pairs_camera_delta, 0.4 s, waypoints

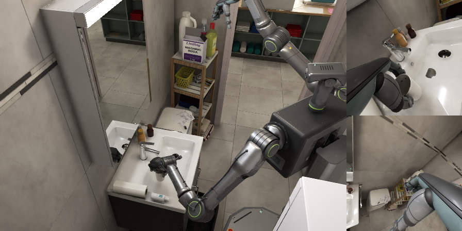R 270 -524 1472, 1 75 66, -50 -57 65, 114, tips 18 -13 147, 25 124 148, 5 125 149, -15 125 145, -33 123 122. L -85 358 1678, 1 75 67, 64 51 -58, 54, tips 18 -19 148, 29 -91 149, 8 -91 149, -12 -51 67, -26 -50 61. Camera 1532, -1 -75 -66

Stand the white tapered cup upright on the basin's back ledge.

R: position x=+1 y=+0 z=+0 rotation rx=+0.0 ry=+0.0 rz=+0.0 | L: position x=-95 y=-42 z=-17 rotation rx=-0.2 ry=-8.9 rz=-7.6 grip=-14 thumb thumb_x=+2 thumb_y=-25 thumb_z=-4 index index_x=-2 index_y=+11 index_z=-2 middle middle_x=+0 middle_y=+13 middle_z=-3 ring ring_x=+0 ring_y=+0 ring_z=+0 little little_x=+1 little_y=+1 little_z=+0
